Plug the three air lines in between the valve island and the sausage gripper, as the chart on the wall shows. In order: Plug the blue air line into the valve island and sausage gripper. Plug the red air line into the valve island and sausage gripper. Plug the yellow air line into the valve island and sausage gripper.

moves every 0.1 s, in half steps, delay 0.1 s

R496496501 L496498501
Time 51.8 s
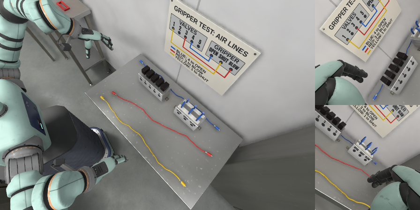C565 R466646254500600500585500552081t513490603i518589604m503590605e422645188 L448619361501600500415501447081t513510603i518411604m503410605e369598389

R496490499 L496490501
R494478499500500498500e496482497 L494476499e495480493
R492462498e493462495 L493460497500500498500e490460488
R492448498e493448497 L491448496e491452486
R492444498e496444499 L492446498e495456485
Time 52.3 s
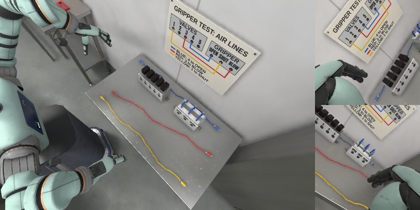C565 R466640254500600501585499552081t513490603i518589604m503590605e422641188 L448612360501600500415501447081t513510603i518411604m503410605e367593388

R496448501e494446499 L495450503e496458487
R500458502e494452497 L499460504e498464491
R501460504e494454497 L501462504e500466492
R500460502e494454497 L500462502e500464492
R498458502e494454497 L498460502e500464492
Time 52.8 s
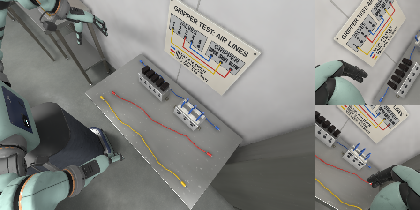C565 R466627254500600501585500552081t513490603i518589604m503590605e420626187 L447600360501600500415501447081t513510603i518411604m503410605e366581385

R496460501e496456497 L498462502e501466494
R498472502500500500500e497464495 L498474502500500500500e502470498
L499490504
hold
hold
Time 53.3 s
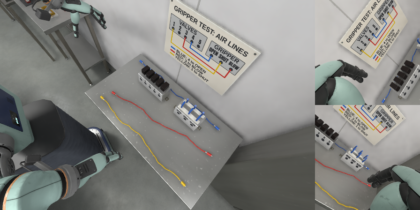C565 R466621254500600500585500552081t513490603i518589604m503590605e419616187 L448594361501600500415501447081t513510603i518411604m503410605e366573384

hold
L496496499
hold
B502495502
R496496501 B506487505
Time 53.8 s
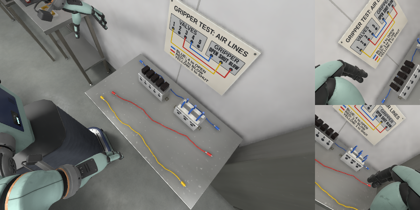C565 R466621255500600500585500553081t513490603i518589604m503590605e420617186 L448594361501600500415501447081t513510603i518411604m503410605e366573383

B510478508
B514470511
B518462514
L508498493 B521455517
B523449520
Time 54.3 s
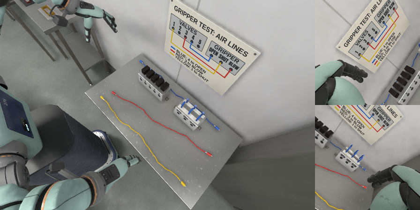C565 R482621250500600500583500556081t513490603i518589604m503590605e436617181 L460594356501600500417501444081t513510603i518411604m503410605e376573376

B525445521
B527443522
B528441523
B528440522
B527441522
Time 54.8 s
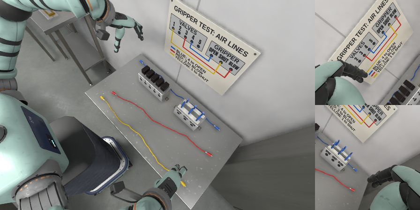C565 R516621244500600500578500563081t513490603i518589604m503590605e473617171 L485594347501600500422501437081t513510603i518411604m503410605e397573361

B526444522
B524448520
B522453517
B518460515
B515468512
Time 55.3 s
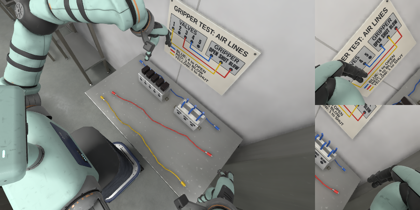C565 R547621240500600501573500568081t513490603i518589604m503590605e511616165 L508594340501600501427501431081t513510603i518411604m503410605e420573348

B511476509
B507484506
hold
hold
hold
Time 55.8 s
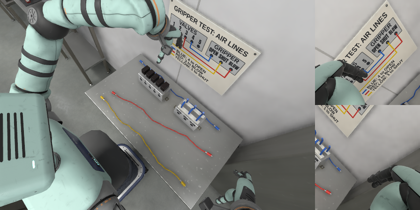C565 R557621239500600500571500570081t513490603i518589604m503590605e526616163 L515594339501600500429501429081t513510603i518411604m503410605e428573343

hold
hold
hold
L501498498 E507504
E529516
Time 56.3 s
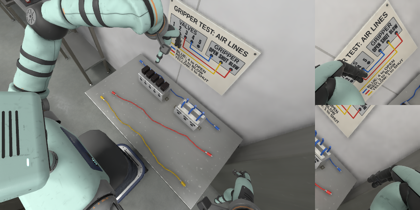C565 R557621239500600501571500570081t513490603i518589604m503590605e526617163 L515594339501600500429501430081t513510603i518411604m503410605e429573343

E557531
E576541
E575540
E552528
hold
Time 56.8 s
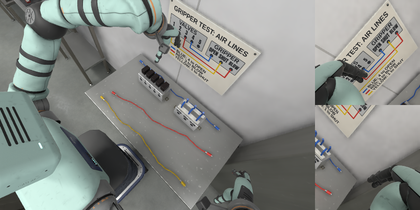C565 R556621240500600500571500570081t513490603i518589604m503590605e526616163 L514594339501600500429501429081t513510603i518411604m503410605e429573343

hold
hold
hold
hold
hold
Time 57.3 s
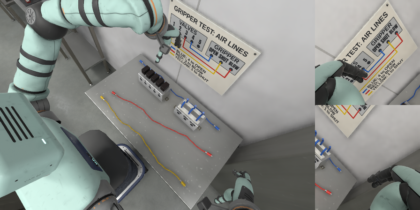C565 R556621239500600500571500570081t513490603i518589604m503590605e526617163 L515594339501600500429501429081t513510603i518411604m503410605e429573343

hold
Re507510504
Re513514510
Re517522512
Re518526513
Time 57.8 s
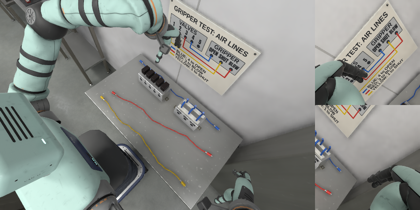C565 R556621239500600500571500570081t513490603i518589604m503590605e527618164 L515594339501600500429501430081t513510603i518411604m503410605e429573343

Re520524517
Re521528519
R496496501t500504501i500496501m500496500e520522520 L496496501t500496501i500504501m500504500
R499498504t500510501i500490501m500490500 L493500504t500490501i500510501m500510500
R500500508t500511501i500488501m500488500 L490502510t500489501i500512501m500512500
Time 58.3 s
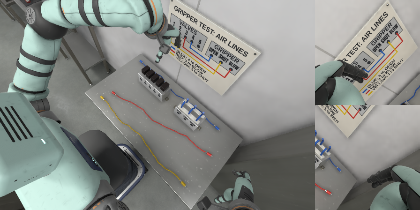C565 R556621240500600501571500570081t513492604i518586605m503587605e532625168 L515594339501600500429501430081t513508604i518414605m503413605e429573343

R505502514t500513500i500488500m500488500 L486506520t500487500i500512500m500512500
R511502523t500511500i500489500m500488500 L481508529t500489500i500511500m500512500
R515506530499500499500t500511500i500489500m500488500 L477514536501500501500t500489500i500511500m500512500
R519510534t500503500i500499500m500498500 L473518543t500497500i500501500m500502500
R523516541t501514498i500493499m500497499 L468522553501500501500t500487498i500507499m500503499
